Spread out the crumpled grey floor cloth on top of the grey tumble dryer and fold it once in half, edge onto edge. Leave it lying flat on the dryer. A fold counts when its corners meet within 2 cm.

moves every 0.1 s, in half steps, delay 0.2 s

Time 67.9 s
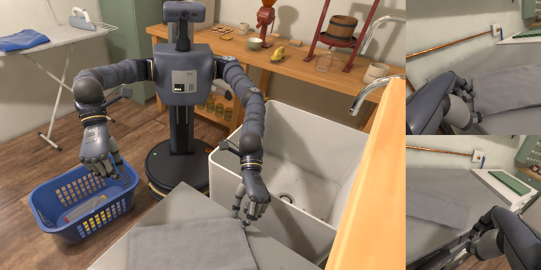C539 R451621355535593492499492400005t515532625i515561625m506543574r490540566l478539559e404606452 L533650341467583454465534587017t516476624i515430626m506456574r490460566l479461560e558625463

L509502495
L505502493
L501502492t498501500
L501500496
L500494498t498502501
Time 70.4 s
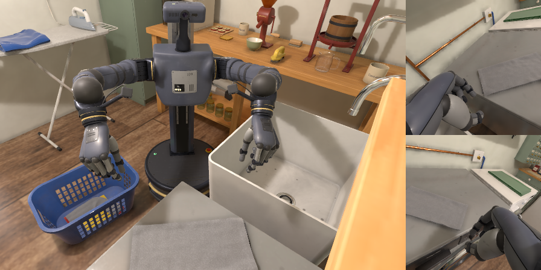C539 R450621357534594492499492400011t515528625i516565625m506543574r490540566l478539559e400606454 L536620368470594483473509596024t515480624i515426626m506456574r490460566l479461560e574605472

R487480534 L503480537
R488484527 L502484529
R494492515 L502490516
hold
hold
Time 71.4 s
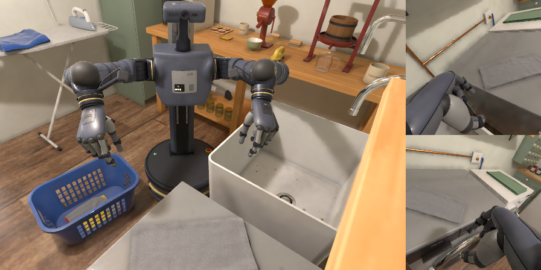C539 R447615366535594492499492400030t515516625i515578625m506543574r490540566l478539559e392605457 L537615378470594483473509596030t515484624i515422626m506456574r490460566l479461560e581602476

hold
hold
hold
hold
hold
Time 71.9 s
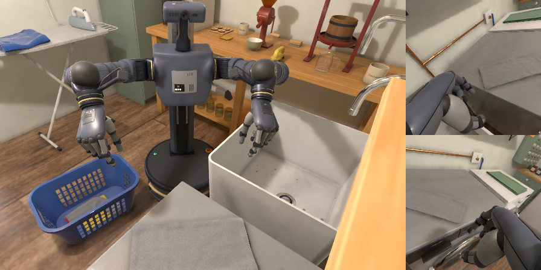C539 R447615366535594492499492400030t515516625i515578625m506543574r490540566l478539559e392605457 L537615378470594483473509596030t515484624i515422626m506456574r490460566l479461560e581603476

done
